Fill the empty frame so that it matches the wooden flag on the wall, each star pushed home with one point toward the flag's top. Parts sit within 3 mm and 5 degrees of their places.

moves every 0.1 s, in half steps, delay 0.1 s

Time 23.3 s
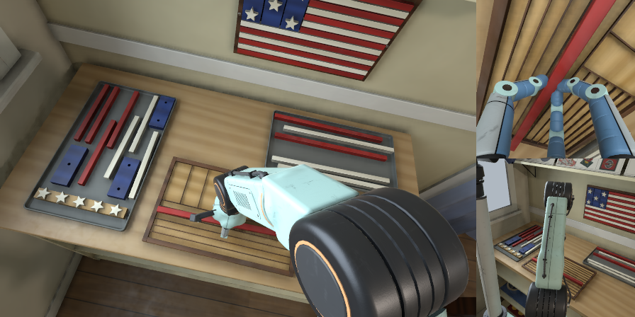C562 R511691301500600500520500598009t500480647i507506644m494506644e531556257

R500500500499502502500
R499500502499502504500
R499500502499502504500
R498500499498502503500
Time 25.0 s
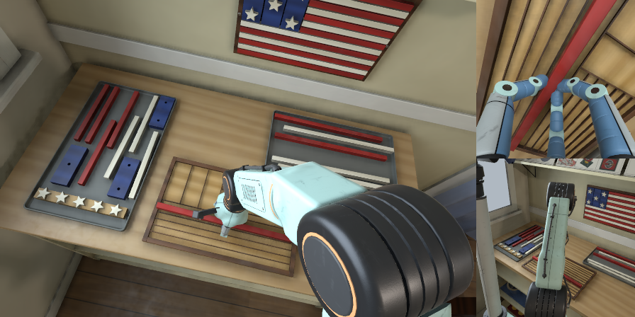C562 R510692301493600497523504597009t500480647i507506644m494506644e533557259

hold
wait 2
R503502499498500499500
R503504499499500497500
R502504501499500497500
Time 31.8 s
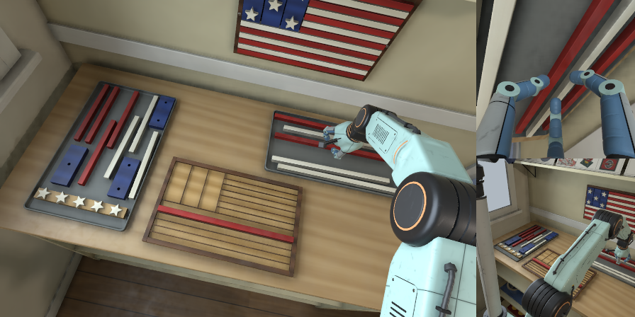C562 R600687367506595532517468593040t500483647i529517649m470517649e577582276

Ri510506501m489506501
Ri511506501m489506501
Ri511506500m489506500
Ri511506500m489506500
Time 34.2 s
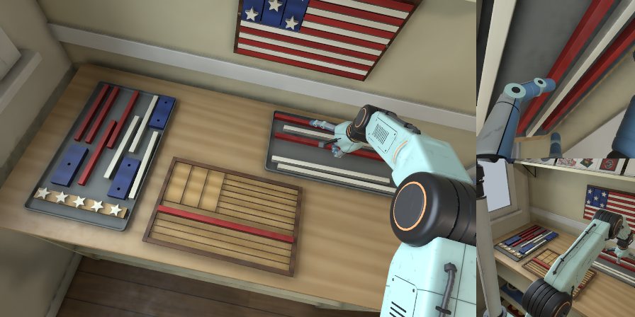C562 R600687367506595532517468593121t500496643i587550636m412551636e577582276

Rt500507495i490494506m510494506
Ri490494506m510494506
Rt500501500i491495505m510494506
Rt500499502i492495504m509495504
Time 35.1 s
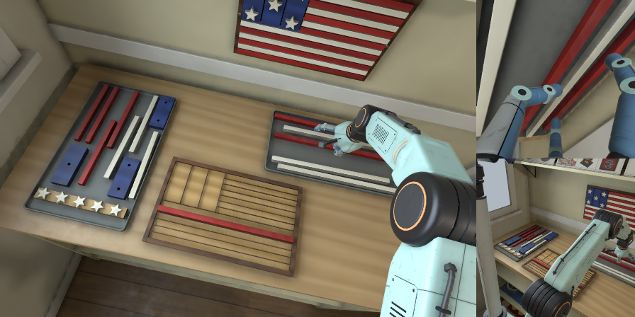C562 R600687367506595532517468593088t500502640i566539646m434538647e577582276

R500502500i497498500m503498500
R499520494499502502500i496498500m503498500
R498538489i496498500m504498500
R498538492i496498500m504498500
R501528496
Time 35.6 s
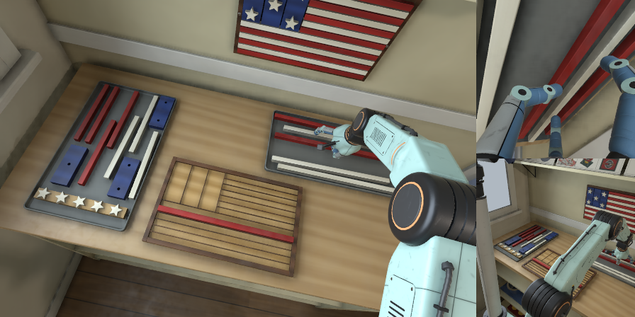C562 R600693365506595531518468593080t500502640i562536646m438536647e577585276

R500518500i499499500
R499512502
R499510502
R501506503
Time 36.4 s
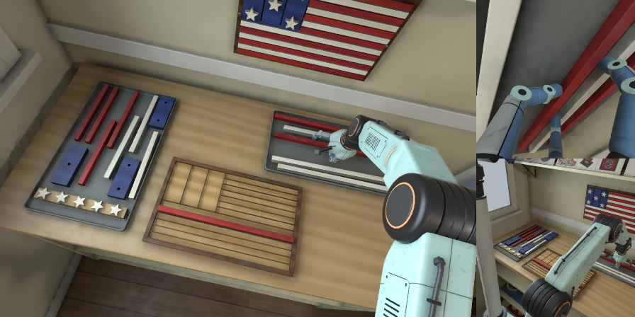C562 R600697366506595531518468593078t500502640i560535646m440535646e577588277

R502500501494500501500
R502498501489498502500
R502498501487498501500
R502500501487500501500
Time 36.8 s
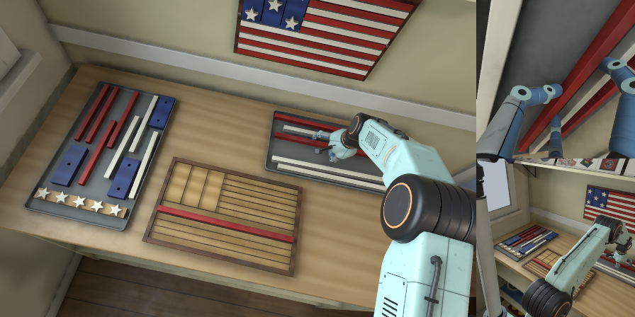C562 R600697366505596527518472594078t500502640i560535646m440535646e578589278

hold
hold
hold
Ri494496501m506496501
Ri492495501m508495501
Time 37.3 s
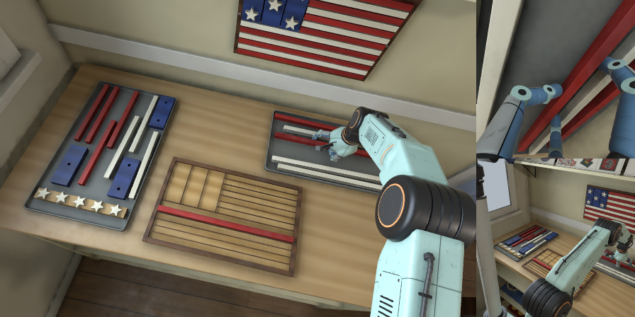C562 R600697366504597522518478596078t500502640i560535646m440535646e578593279

hold
Ri494497500m506496500
Rt500499502i493496500m506496500
Rt500498502i492495500m507495500
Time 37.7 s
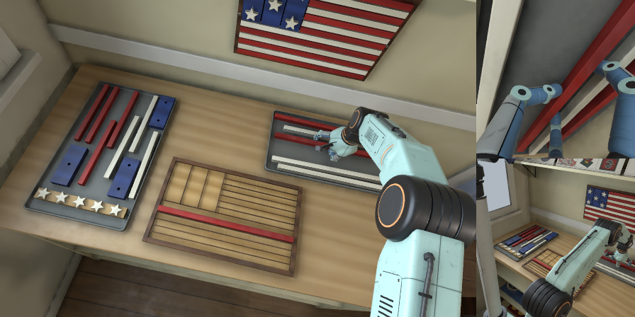C562 R600697366504597522518478596067t500502640i553531647m447531647e578593279

Rt500499502i492494500m507494500
Ri494494500m506494500
Ri496495499m504495499
Rt500503499i499496499m502496499
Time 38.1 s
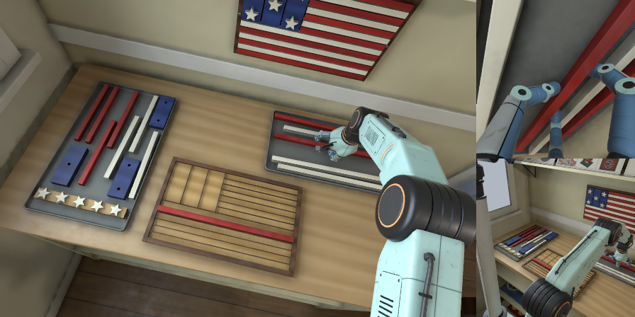C562 R600697366504597522518478596056t500499643i546527647m454527647e578592279

hold
hold
R500496500t500504495i505502500m495502500
R500488500i507502500m493502500
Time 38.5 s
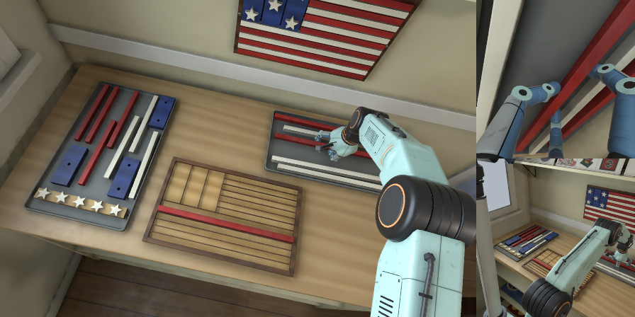C562 R600697366504597522518478596056t500499644i546527646m454527646e578592279

R502484501t500504494i508502500m493502500
R500482500t500504495i507500500m494500500
R497478498t500504498i503497500m498497500
R493476496t500504500i498495501m503495501
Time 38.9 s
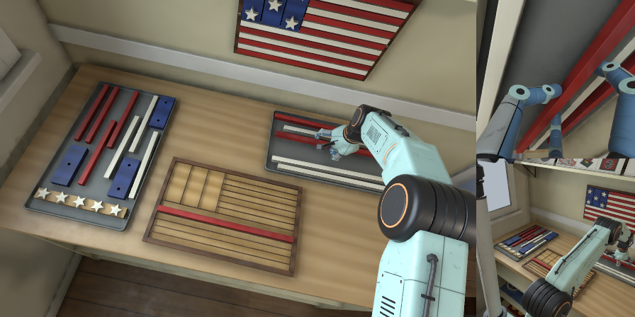C562 R600693365504597522518478596067t500502638i554530646m447531647e577589278

R493476496
R492474494
R481478482t500500501i493499500m506498500
R468482469t500499501i491499500m507498500
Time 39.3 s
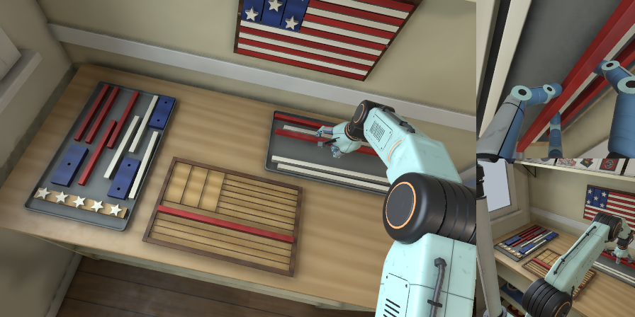C562 R598688364504597522518478596065t500501641i553529647m448529647e576583276

R462484463499500502500t500499501i491499500m507498500
R458486462i493498499m505498499
R447492457497500501500t500502499i497496499m502497499
R435500447496500502500t500503497i502495499m499497499
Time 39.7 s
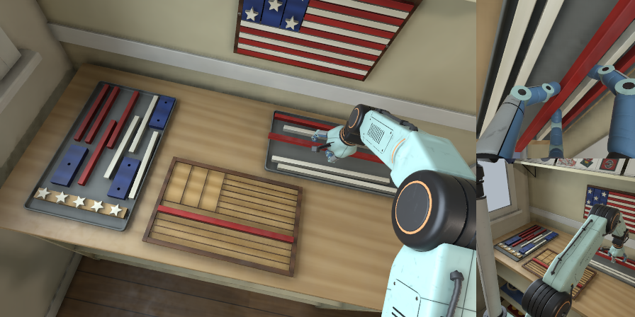C562 R589685356504597522518478596055t500499643i544529647m455528647e571572272

R431502442496500502500
R432500440496500502500
R432498440496500502500t500505498i506501501m494501501
R432496443496500502500t500507497i507501501m493500501
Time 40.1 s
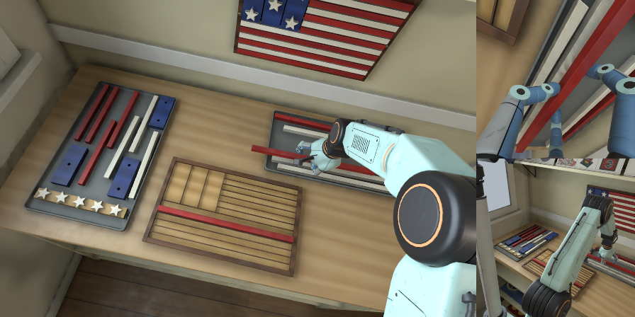C562 R574685343503598520519480596055t500499642i545527646m454528646e564563267

R434498444496502502500t500508496i508501500m493499500
R433498445496502502500i506500500m495497500
R430498446496500502500i503498500m498495500
R429498445494500501500t500503498i499495500m501494500
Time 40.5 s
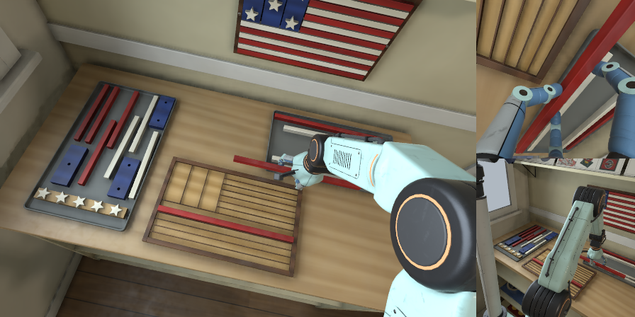C562 R559684331502598518520482596067t500502641i553531647m448530647e556556262

R429498445496500502500
R430498446496500502500
R431498442495500504500
R431500442
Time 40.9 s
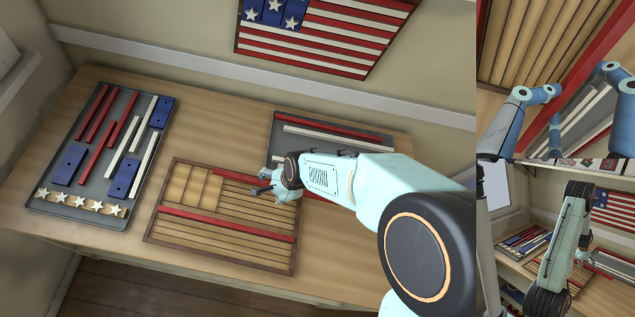C562 R545684320501599516520484597065t500501642i553530647m448528647e550553258

R431502442496500502500
R432502443496502502500
R434502441496502502500
R434500441496500502500
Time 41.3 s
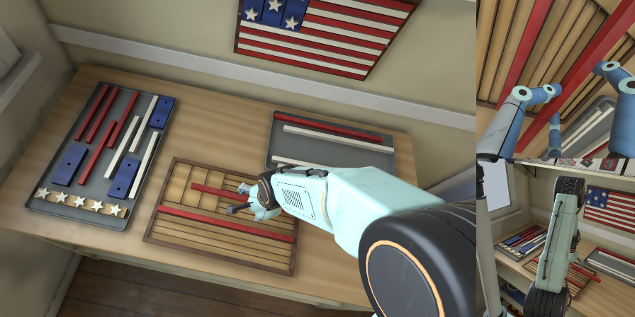C562 R528684306500599513521487597065t500501642i553530647m448528647e541548252

R432498443495500504500
R434500444
R446506454
R462512470
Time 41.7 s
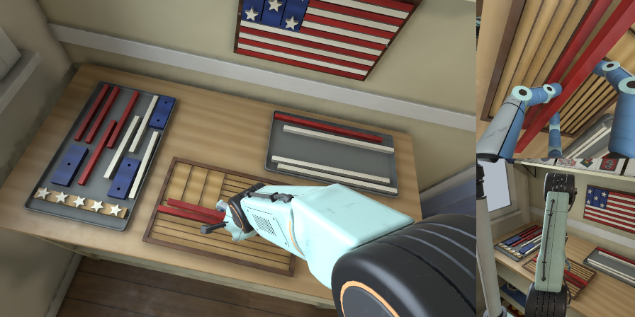C562 R515684294498599511521490597065t500501642i553530647m448528647e535547248

R471516476
R474516478
R484514484
R492514490
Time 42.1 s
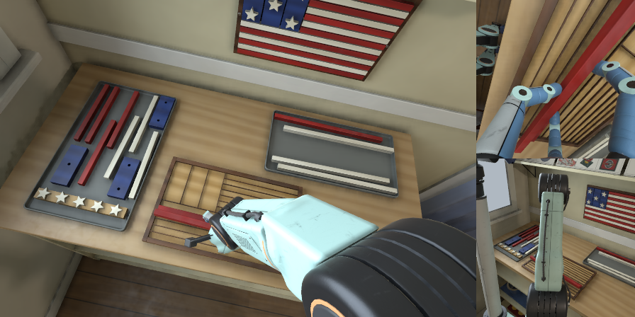C562 R508687288498599511521490597064t500501642i553530647m448528647e530548248

R496512495
R497510498
R498506499
hold
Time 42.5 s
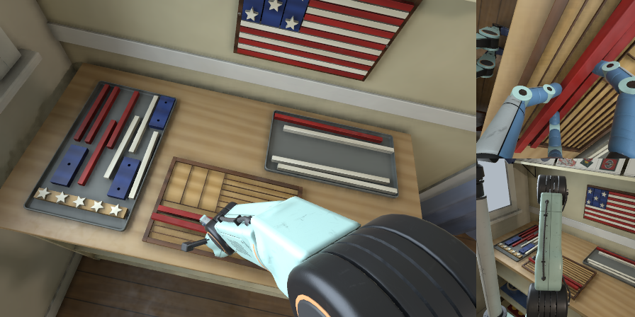C562 R507690287498599511521490597064t500501642i553530647m448528647e528549249

hold
R501502498
R501504498503498499500
R501504498504498501500
R499502497504498501500
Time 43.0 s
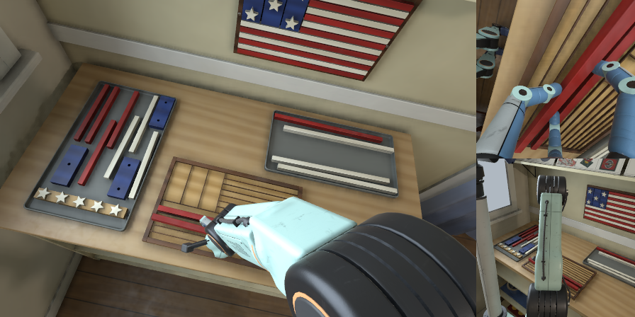C562 R507691287498599511521489597064t500501642i553530647m448528647e528550249

R498502499504498501500
R498502499504498501500
hold
hold
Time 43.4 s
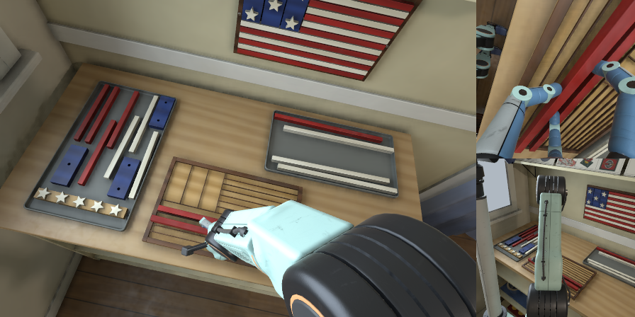C562 R507692286497599515520486597064t500501642i553530647m448528647e527550249

R500500500
hold
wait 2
R501502498503502499500
hold
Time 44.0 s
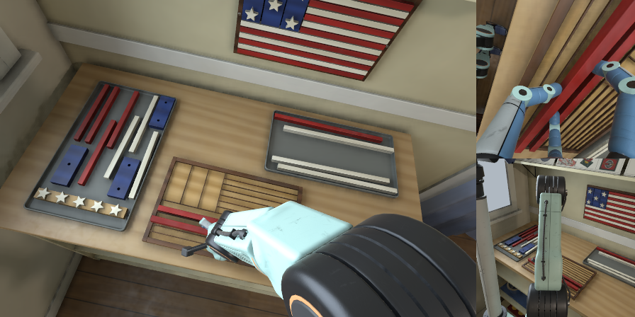C562 R507692286498599516520485597064t500501642i553530647m448528647e527550249

R500502500500500500500
R500504500
R500506500
hold
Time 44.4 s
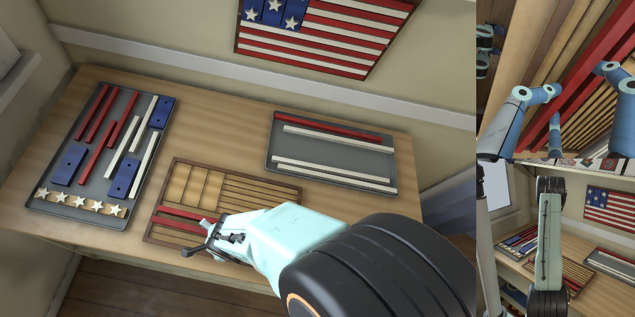C562 R507693286498599516520485597064t500501642i553530647m448528647e527550249

hold
hold
R503502499501500498500
R504502498504500498500
R503502499
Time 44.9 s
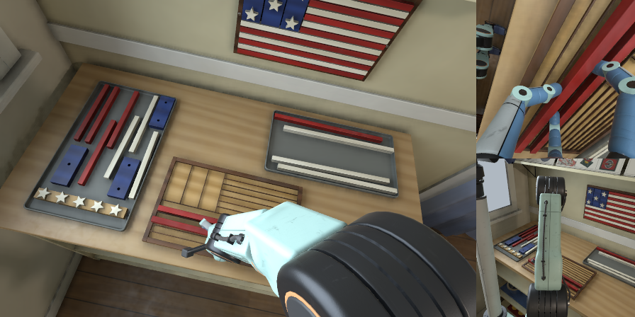C562 R507693286498599516520484597064t500501642i553530647m448528647e526550249

R503502499501500498500
R503504499499500497500
R500504500
R500502500498500499500
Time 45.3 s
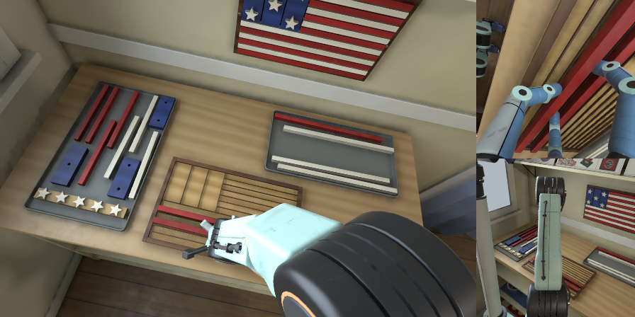C562 R508694286500599517519483597064t500501642i553530647m448528647e526551250

R500502500499500497500
hold
R498504499
hold
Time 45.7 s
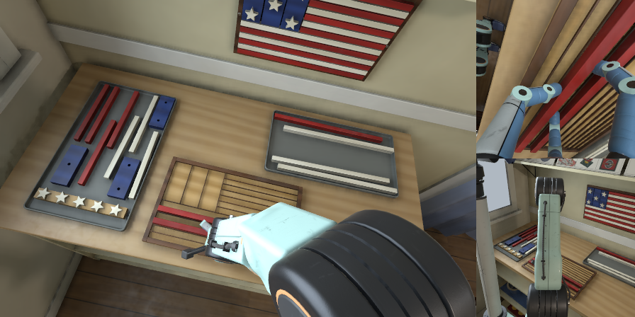C562 R508694286501599517519483597064t500501642i553530647m448528647e525551250

R500500500
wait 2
Rt500501499i505503500m494503500
Ri507504499m492505499
Rt500500499i509505499m490506498
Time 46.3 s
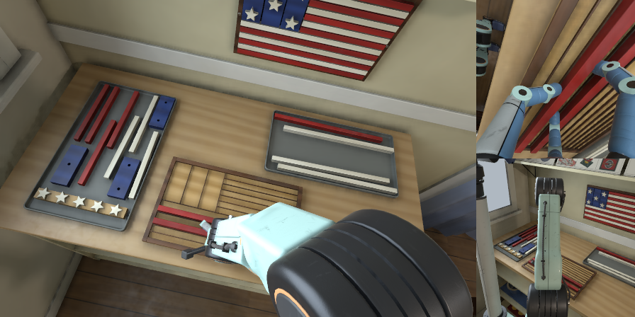C562 R507695286501599517519483597065t500501642i553530647m447528647e525552250

Ri509504498m491505498
Rt500499500i505502500m496502500
Rt500501500i502501501m499500501
Rt500501499m500500501
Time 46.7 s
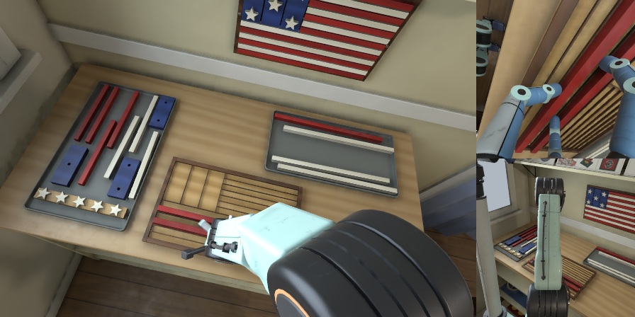C562 R507695286501599517519483597081t500501641i564536646m436535645e525552250

Ri499500501m500500501
Rt500501500
hold
hold
R501498498t500499501
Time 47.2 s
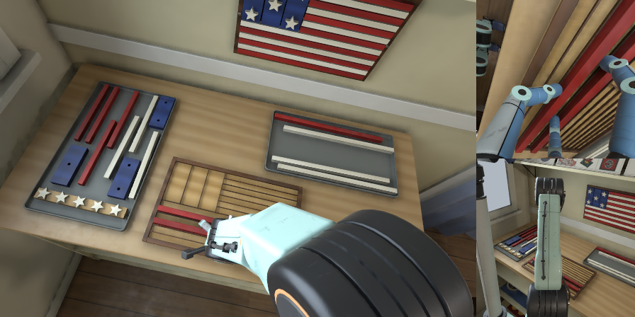C562 R507695286501599517519483597081t500502641i563536647m436534647e525552250

R501494498t500498501
R501482498t500499501
R503472499498500499500t500501499
R507472507m500501500
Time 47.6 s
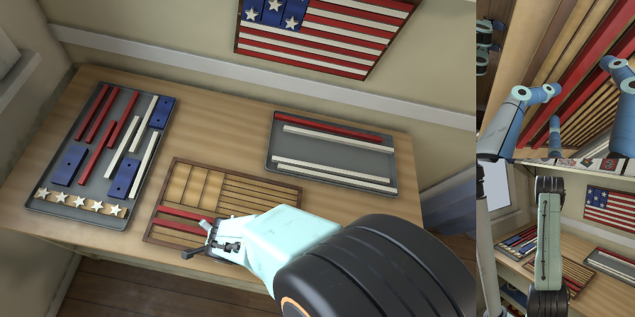C562 R508692286501599517519483597080t500500642i563536647m437534647e526550249

R513476516t500502498
R517478521m500502500
R521480526
R535488541
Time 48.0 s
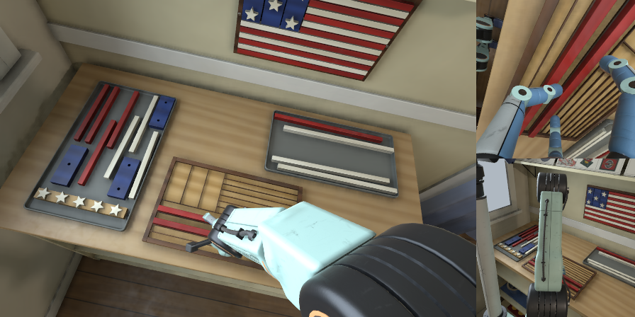C562 R511686289501599516519484597082t500502640i563536647m437536647e530547246

R554496556503500499500
R565500565
R566500563
R566502563501500498500
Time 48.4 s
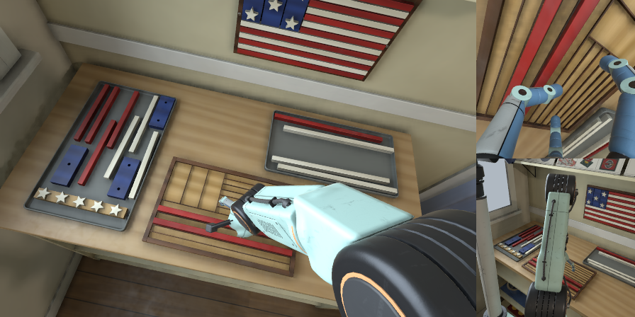C562 R523685301501599517519483597082t500502640i563536647m437536647e537548250

R563504564
R562502566502500497500
R562502566
R565502565503500499500
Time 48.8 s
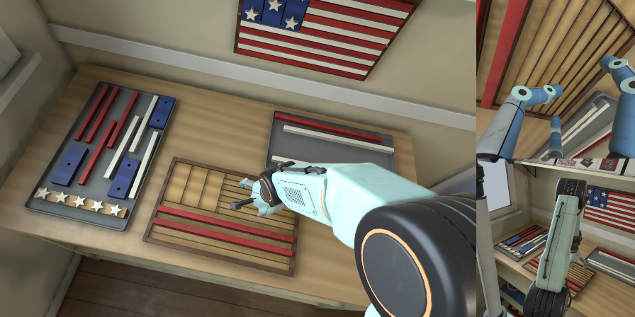C562 R538686317502598517519482597082t500502640i563536647m437536647e546553258

R566500566503500499500
R565498565
R565500565504500498500
R566502566
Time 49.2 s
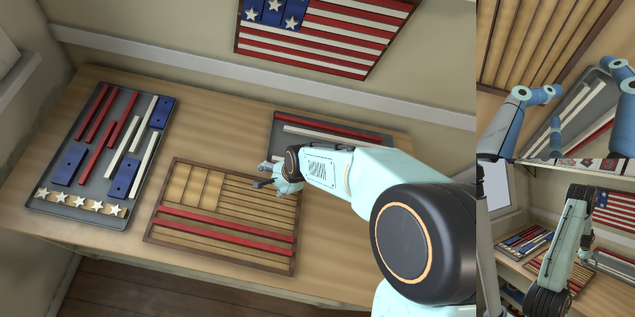C562 R553686332503598519519481596082t500502640i563536647m437536647e554558264

R568502567
R565500568
R564500569503500499500
R561502567504500498500
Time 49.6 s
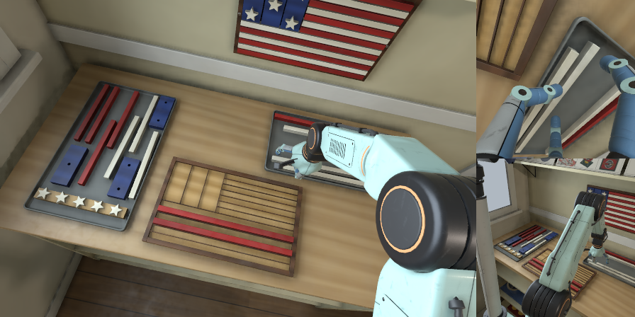C562 R566686345503598519519481596082t500502640i563536647m437536647e559565268

R564504567
R566502566
R566500566
R568502565504500498500
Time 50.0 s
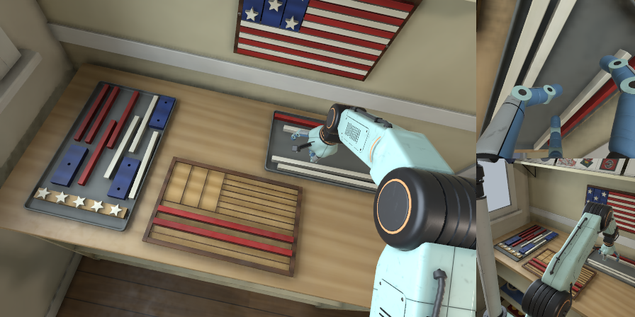C562 R580687360503598520518479596082t500502640i563536647m437536647e566576274

R565506561
R556512557
R549520549
R529518532
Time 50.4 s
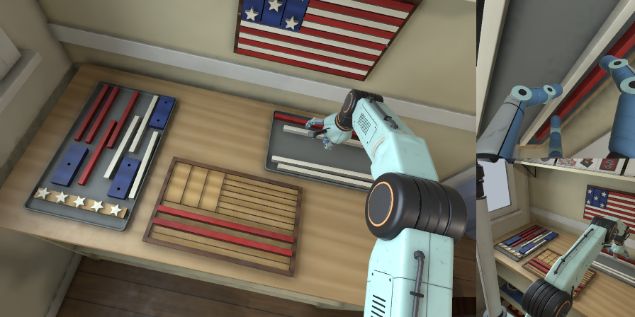C562 R595689374504598521518479596082t500502640i563536647m437536647e575597281

R513510513
R504502505
hold
hold
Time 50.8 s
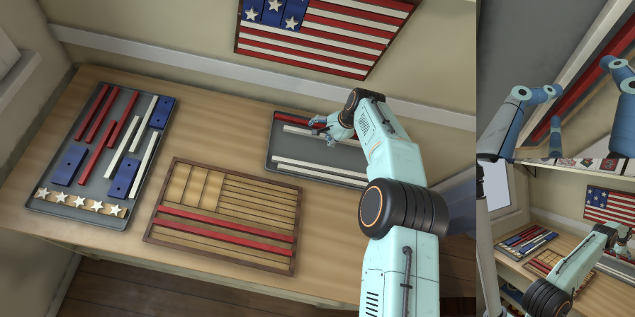C562 R596691376504598522518478596082t500502640i563536647m437536647e575601282

hold
R506514499
R511526498
R508526498
R503516499
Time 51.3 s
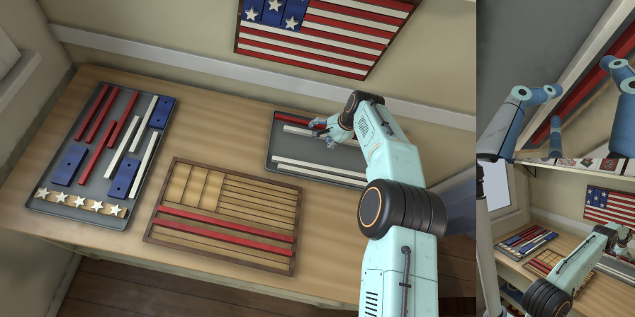C562 R598694375504598522518478596082t500502640i563536647m437536647e576604282

R500512500
R499510502
R501508503
hold
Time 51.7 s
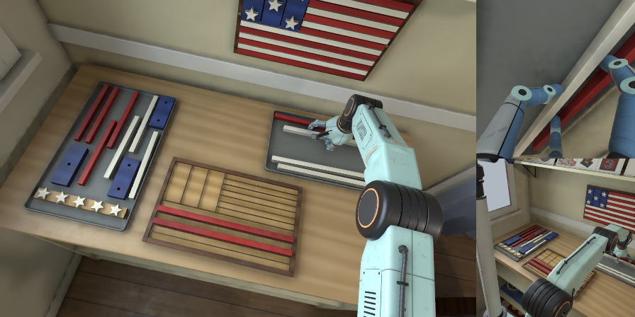C562 R598697375504597522518478596082t500502640i563536647m437536647e576606282

hold
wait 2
Ri494497501m506497501
hold
Rm506497501
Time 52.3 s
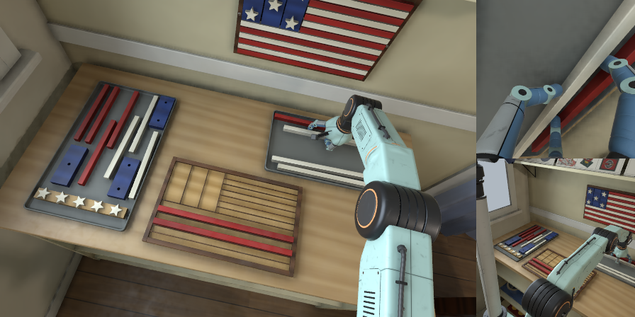C562 R598697376504597522518478596079t500502640i560535647m439535647e576606282

Ri496498500m504497500
Rm504498500
Rt500499501i497498500m503498500
Rt500498502i497498499m504497499
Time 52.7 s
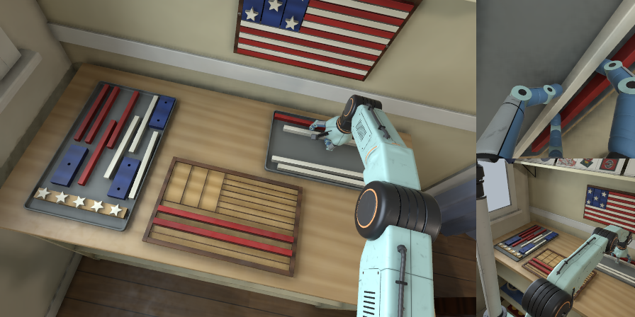C562 R598697376504597522518478596072t500502640i556532647m444533647e576606282

Rt500497503
Rt500497503i497498499m503497499
Rm504496499
R500502500500498500500i499499500m504496500
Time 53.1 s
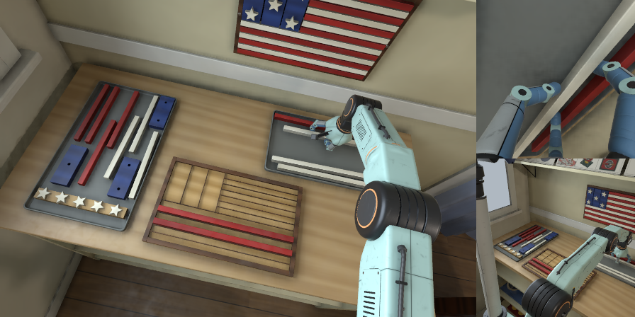C562 R598697376504597522518478596064t500500643i552530646m448530646e576606282

Rt500500499
R500502500500500500500t500501498m501499501
Rt500502497i500499501m499500502
R500494500t500503497m499501501
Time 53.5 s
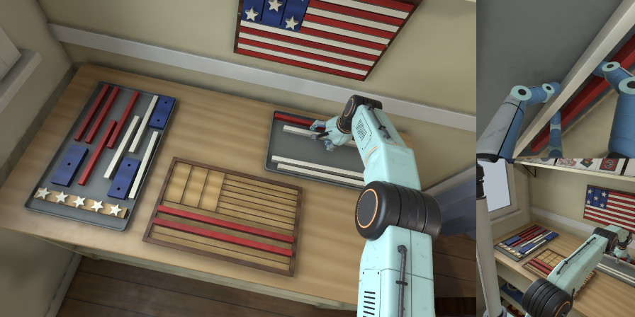C562 R598697376504597522518478596062t500500642i552530646m450528646e576606282

R500486500m497502501
R499482502t500503499m496502500
R499482502t500503500i499498500m496502499
R497480498
